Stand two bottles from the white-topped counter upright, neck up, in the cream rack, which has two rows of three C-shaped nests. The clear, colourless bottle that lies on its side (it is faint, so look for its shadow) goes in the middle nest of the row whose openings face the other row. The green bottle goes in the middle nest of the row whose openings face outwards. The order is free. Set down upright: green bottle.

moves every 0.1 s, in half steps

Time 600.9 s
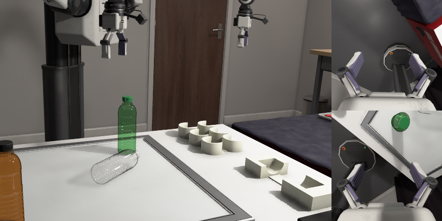C514 R463537555500600500466500406096e388456551 L590537700500600500466500406096e524447725

R497498503 L499498503
R502504499497508497500
R507512492490522492500
R510518489486532489500 L497500503
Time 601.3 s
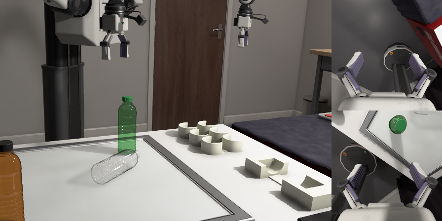C514 R464539554503600496457497410096e388457550 L590537700500600500466500406096e524447724

R512520488485536487500
R512520488485536487500
R512518488485534487500
R512518488485534487500
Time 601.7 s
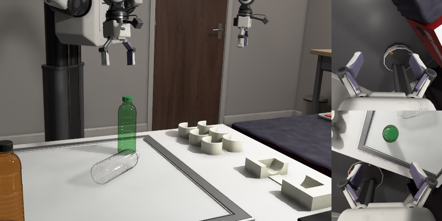C514 R467544551509598484435494425096e390458550 L590537700500600500466500406096e524447725

R512520488485536487500
R510520489485536487500
R510518489483534488500
R512518488483534488500
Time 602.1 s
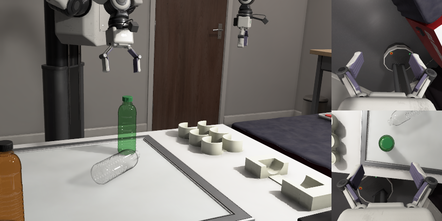C514 R470548548511595470417493444096e398454551 L590537700500600500466500406096e524447725

R512520488485536487500
R510520489484536485500
R509518487484534485500
R509518487485534487500
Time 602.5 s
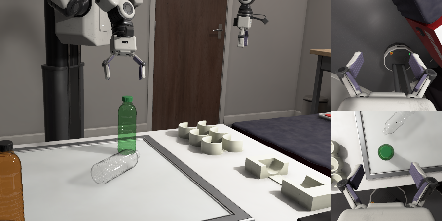C514 R473553544511590457405496468096e411449553 L590537700500600500466500406096e524447725

R509520487485534487500
R506514493489526490500
R501506497
hold
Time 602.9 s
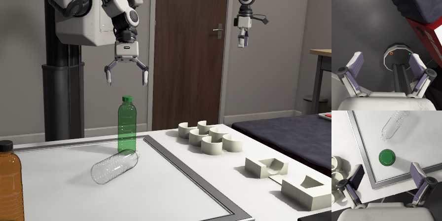C514 R474556543509586451402500483096e422446556 L590537700500600500466500406096e523447724

hold
hold
hold
hold
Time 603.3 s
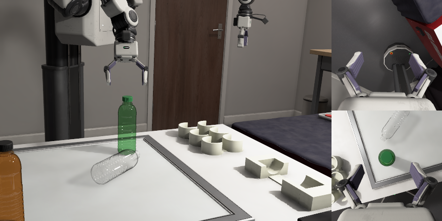C514 R474556543509587451402500482096e422447556 L590537700500600500466500406096e523447725

R497496503
R495494504
hold
hold
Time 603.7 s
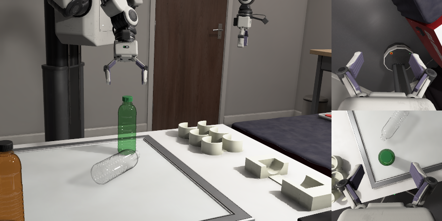C514 R474555543509586451402500482096e421447556 L590537700500600500466500406096e523446725

R499498503
hold
R500502500500502500462
R500520491
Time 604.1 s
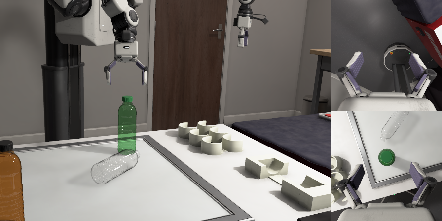C514 R474556543509587451401500483090e422446556 L590537700500600500466500406096e523447724

R502536481
R504540476
R502532481
R500516491
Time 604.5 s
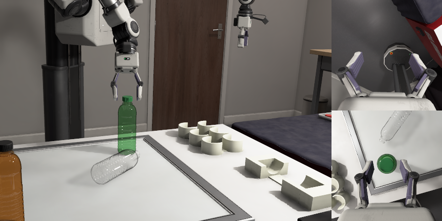C514 R475564538508587451401500483058e427451555 L590537700500600500466500406096e523447724

hold
hold
R497498503500500500469
hold
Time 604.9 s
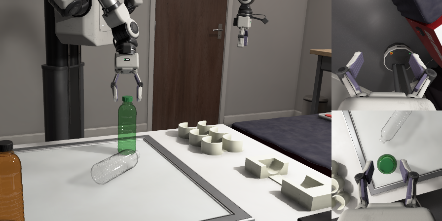C514 R475564538508587451401500483052e427452555 L590537700500600500466500406096e523446725

hold
hold
hold
hold
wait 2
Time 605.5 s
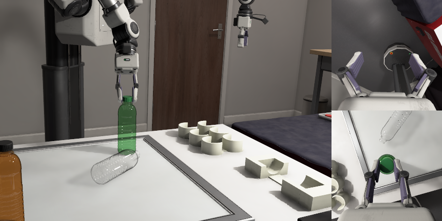C514 R475565538508587451401500483030e427452555 L590537700500600500466500406096e523446725

R499474503
R500452504
R514434511500506500500
R529430520500512500500
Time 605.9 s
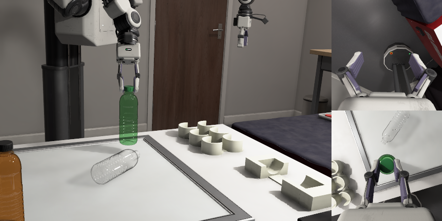C514 R477555539507587451401500486030e424447556 L590537700500600500466500406096e523446725

R557436533498516501500
R580452544498516501500
R595470553500516500500
R596484555502516499500
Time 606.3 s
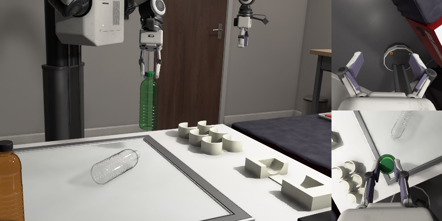C514 R494546548500586450400499498030e447433578 L590537700500600500466500406096e524447724

R595492553502516499500
R595496553501518497500
R596498555501518497500
R595500553501516497500
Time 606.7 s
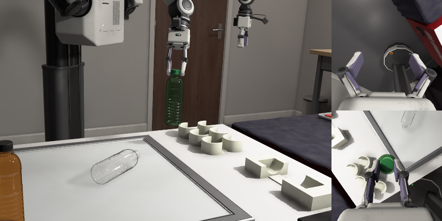C514 R514546559494586450401500511030e469435601 L590537700500600500466500406096e523446724

R597500552501516497500
R598502554502516499500 L498498501
R595506553502516499500
R594508551502516499500
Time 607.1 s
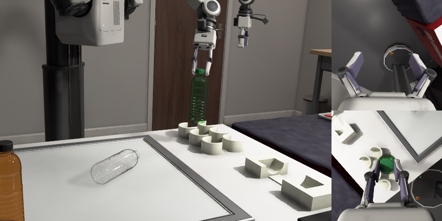C514 R532546569489586451402500522030e482445615 L590537700500600500466500406096e523446724

R589512549501516497500
R583516545499514498500
R568520537499512498500
R550520527502510499500
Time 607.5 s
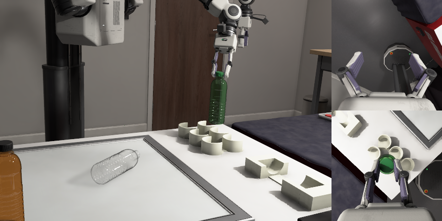C514 R551550580483586453406500533030e492462621 L590537700500600500466500406096e523446724

R526514512
hold
R497498497499500498500
hold
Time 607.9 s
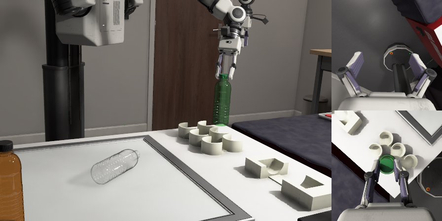C514 R553551581483587453406500535030e494467622 L590537700500600500466500406096e523446725

hold
hold
hold
R495500498
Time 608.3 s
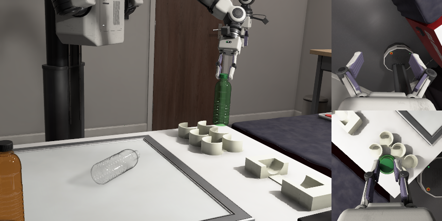C514 R554551581483587453406500535030e494467621 L590537700500600500466500406096e523446724

R494500496
hold
hold
hold
R498510501
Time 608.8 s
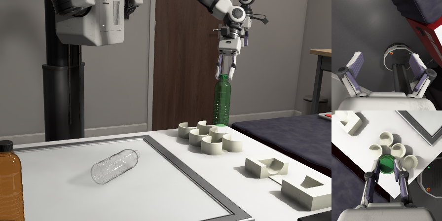C514 R553552580483587453406500535030e494467621 L590537700500600500466500406096e523446724

R498522501
R498530501
R498530501
R496534502
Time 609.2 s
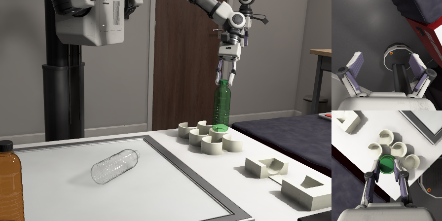C514 R554557580483587453406500535030e495472621 L590537700500600500466500406096e523446724

R496536500
R496538500
R497532499
R496518502
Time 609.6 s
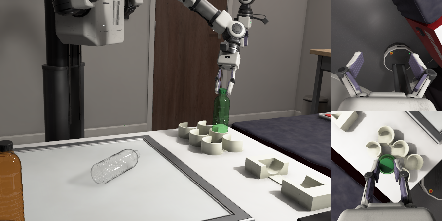C514 R554565580483587453406500535030e496477620 L590537700500600500466500406096e523446725

R496504502
hold
hold
hold
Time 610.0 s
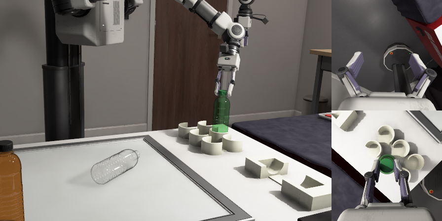C514 R554566581483587453406500535030e496478620 L590537700500600500466500406096e523446724

R497500499500500500528
hold
hold
hold
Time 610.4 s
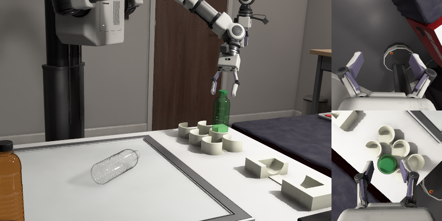C514 R554566580483587453406500535058e496478620 L590537700500600500466500406096e523446725

hold
hold
R499488507
R501470517
R492460510
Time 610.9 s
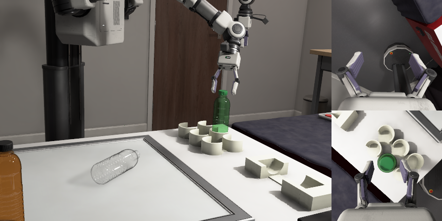C514 R554564582483587453406500535058e496476621 L590537700500600500466500406096e523446725

R471460489502500499500
R447476461504502498538
R431496437504504498500
R423512425504506498500
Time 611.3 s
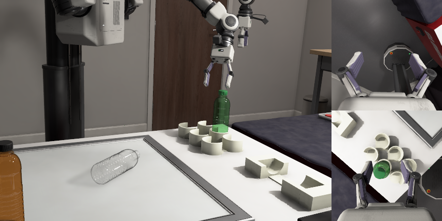C514 R545559575483587455407501536071e492465617 L590537700500600500466500406096e523446725

R420518423504504498500
R421518424504504500500
R420518423504504500500
R423518424504506498500
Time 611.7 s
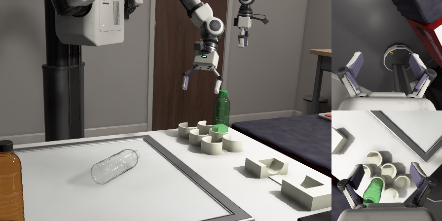C514 R530563559483589458408500538096e485459602 L590537700500600500466500406096e523446725

R422518422504506498500
R422518422504504498500
R421520424504504498500
R421518424504504498500
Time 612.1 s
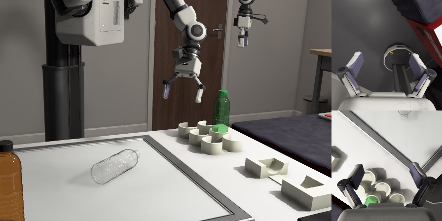C514 R514568542483591462409500541096e475458585 L590537700500600500466500406096e523446725

R422518422502506499500
R422518422502506499500
R423520424502504499500
R423520424502504499500
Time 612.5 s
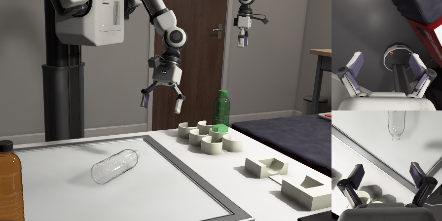C514 R498572526483592466410500544096e462461569 L590537700500600500466500406096e523446725

R423524424502504499500
R426528426502504499500
R431530433501504497500
R443534443501504497500
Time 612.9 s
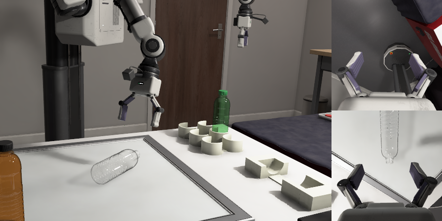C514 R483579511484594469412500547096e449467557 L590537700500600500466500406096e523446725

R457538456500504500500
R474530472
R486512489498502501500
R496500500
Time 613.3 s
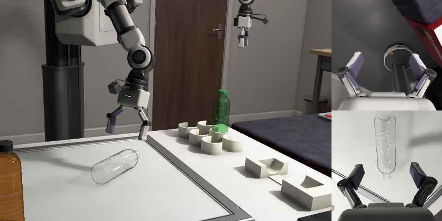C514 R477585504483594470413500549096e447474554 L590537700500600500466500406096e523446725

hold
hold
hold
hold
hold
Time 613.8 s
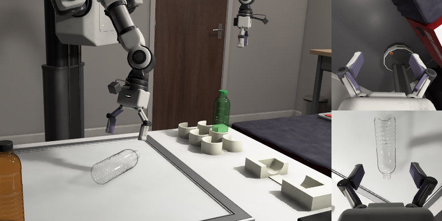C514 R477585504483594470413500549096e447474554 L590537700500600500466500406096e523446725

R499494507
hold
hold
hold
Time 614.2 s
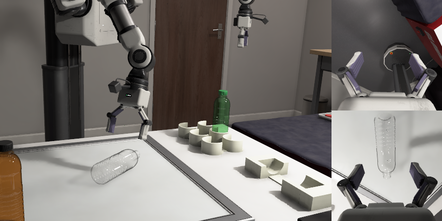C514 R477585504483594470413500549096e447473554 L590537700500600500466500406096e523446725

R497524497
R493552494
R491568491
R491568491
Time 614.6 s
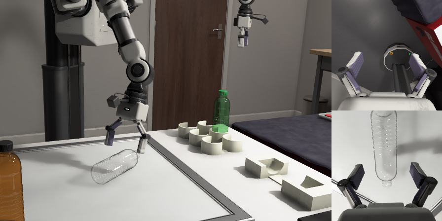C514 R476596502483594470413500549096e451481555 L590537700500600500466500406096e523446725

R495558494
R495544498
R496522500
R496506502
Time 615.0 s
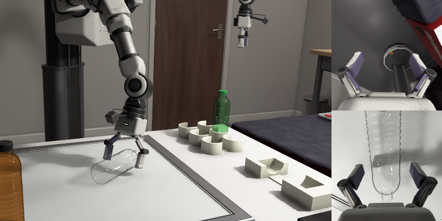C514 R476604501483594470413500549096e454490556 L590537700500600500466500406096e523446725

hold
R497496503500500500460
R499496503500500500460
R499496503500500500460
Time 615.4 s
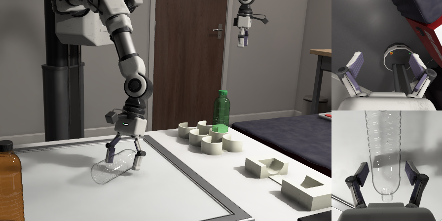C514 R476604501483594470413500549067e454490556 L590537700500600500466500406096e523446725

R499496503499500498472
R497496503
R497496503500500500500
hold
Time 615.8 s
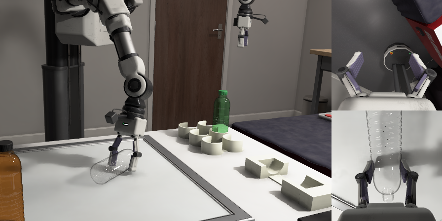C514 R476604501483594470413500549056e454490556 L590537700500600500466500406096e523446725

hold
hold
hold
R497478503501502493500
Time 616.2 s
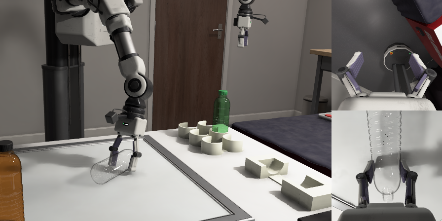C514 R476604501484594470413500549054e454490556 L590537700500600500466500406096e523446725

R500460504504506485500
R500446504505512478500
R501440506508516474500
R502434508509516472500
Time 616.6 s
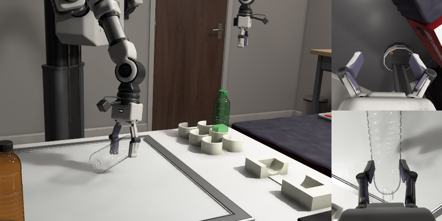C514 R476593502497597475419512557054e445480552 L590537700500600500466500406096e523446725

R505430511510516469500
R510426517512518468500
R514424525513518467500
R522426534514516469500
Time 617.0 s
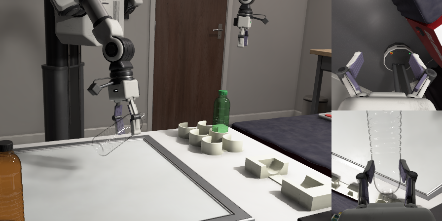C514 R479578505517597482430524568054e428469548 L590537700500600500466500406096e523446725

R532428545514516469500
R541440554512518470500
R547454562514518469500
R553470570514516469500
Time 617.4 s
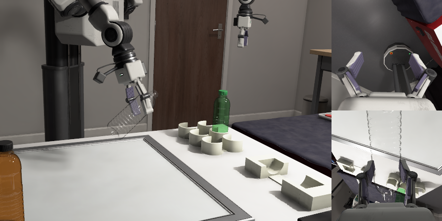C514 R489567516536593488446531578054e417464547 L590537700500600500466500406096e524447725

R556482573513516467500
R559490574515516466500
R557496575517514466500
R555496576517514466500
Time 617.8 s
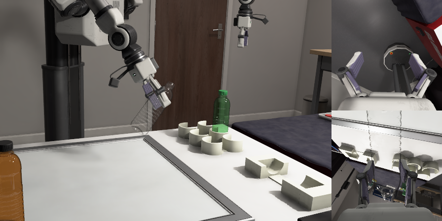C514 R502566530555583493462532587054e421461549 L590537700500600500466500406096e524447725

R555496576517514466500
R554496578518512467500
R553496581522510466500
R557498579522508468500
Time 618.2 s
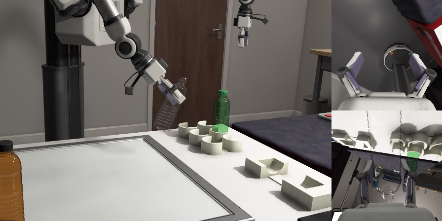C514 R514566544572569497478527594054e431461552 L590537700500600500466500406096e523446724

R558500577524504467500
R560502576525502469500
R560502576527500468500
R560506576527500468500
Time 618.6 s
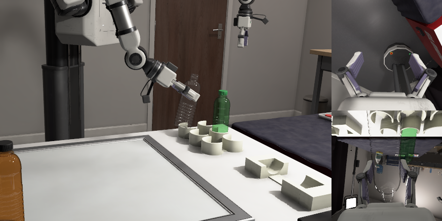C514 R527566559585552507484514598054e448464558 L590537700500600500466500406096e523446724

R555510571526498470500
R547514564523496474500
R538516553521494479500
R520512533512496488500
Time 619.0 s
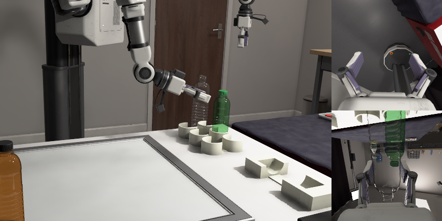C514 R536569571592536516483500599054e464473566 L590537700500600500466500406096e523446724

R507504515504498494500
hold
hold
hold
hold
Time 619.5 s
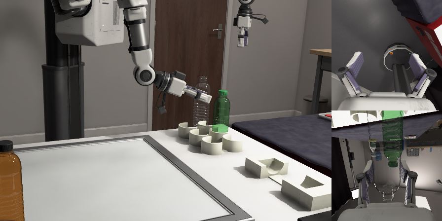C514 R537569572593534516483500598054e466474567 L590537700500600500466500406096e523446724

hold
R498500501
hold
hold
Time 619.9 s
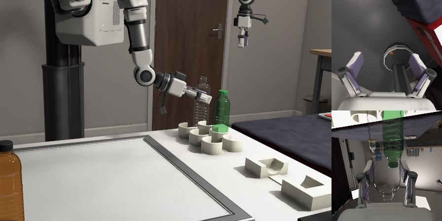C514 R537570572593534516483500598054e466475567 L590537700500600500466500406096e523446724

hold
R499510503
R499522503
R499528503
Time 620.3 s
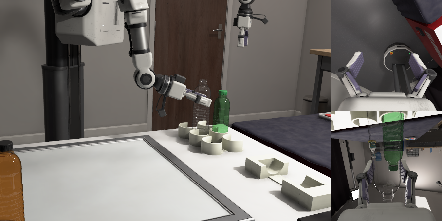C514 R537573572592534516483500598054e467477568 L590537700500600500466500406096e523446724

R499528503
R498532501
R496536502
R496536502
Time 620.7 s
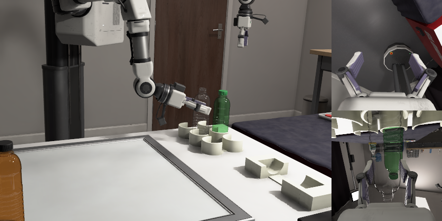C514 R537580572592534517482500598054e470484569 L590537700500600500466500406096e523446724

R497532503
R499516503
R499504503
hold
